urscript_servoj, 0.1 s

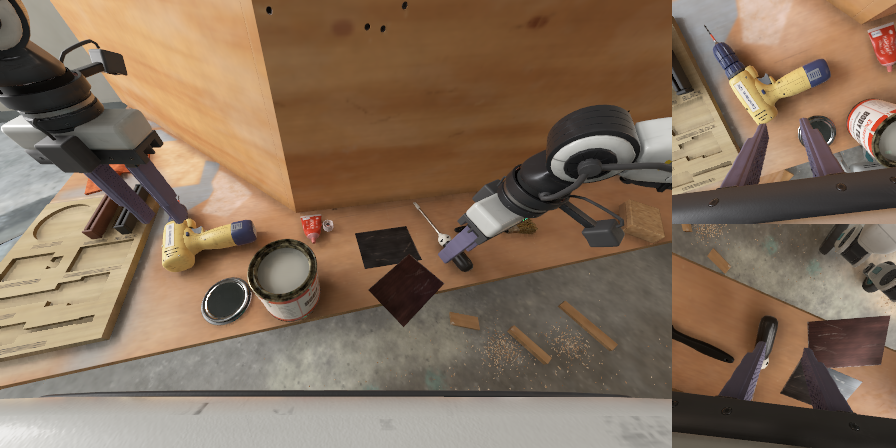R joints 119 62 -122 127 -87 71 -145, 387 -246 976, 12 6 -99, -45 89 0, 52. L joints 123 63 -109 114 108 -94 49, 395 296 1077, 0 0 -100, 0 -100 0, 46. Torso joints 402. Base. Head 0 52. Camera 146 0 1364, 62 0 -78, 0 -100 0
servoj([2.0846, 1.0889, -2.1372, 2.2232, -1.5268, 1.2370, -2.5348]) # right
rq_move(152) # right
servoj([2.1485, 1.1019, -1.8974, 1.9900, 1.8819, -1.6472, 0.8578]) # left
rq_move(164) # left
set_torso([0.402])
set_base([0.000, 0.000, 0.0000])
set_head([0.0002, 0.9008])

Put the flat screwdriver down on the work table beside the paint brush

servoj([2.0954, 1.1670, -2.1391, 2.1960, -1.5539, 1.2512, -2.5301]) # right
rq_move(151) # right
servoj([2.1477, 1.1023, -1.8981, 1.9890, 1.8804, -1.6468, 0.8562]) # left
set_base([0.000, 0.000, 0.0002])
